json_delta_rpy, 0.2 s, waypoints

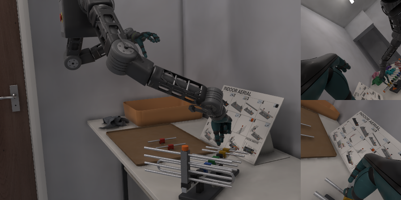R 455 -499 122, 7 3 -100, 72 69 7, 9, tips 16 29 125, 16 61 125, 6 45 63, -10 42 56. L 359 121 459, 24 -66 -71, -24 67 -70, 96, tips 15 12 123, 21 -106 124, 4 -106 125, -13 -107 122. Base. Camera -186 -1776 579, 27 94 -20, 96 -28 -4

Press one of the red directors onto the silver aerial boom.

{"right": {"position": {"x": -21.3, "y": 59.2, "z": 7.9}, "rotation": {"roll": -0.8, "pitch": 0.7, "yaw": 9.8}, "grip": 0.10, "thumb": {"thumb_x": -0.7, "thumb_y": 0.0, "thumb_z": 0.0}, "index": {"index_x": -1.0, "index_y": 2.0, "index_z": -0.1}, "middle": {"middle_x": 0.0, "middle_y": -1.0, "middle_z": 5.2}, "ring": {"ring_x": 0.0, "ring_y": -1.1, "ring_z": 5.2}}, "left": {"position": {"x": -0.1, "y": 0.7, "z": -0.3}}, "base": {"forward": 0.1, "left": 0.0, "turn_left": 0.0}}
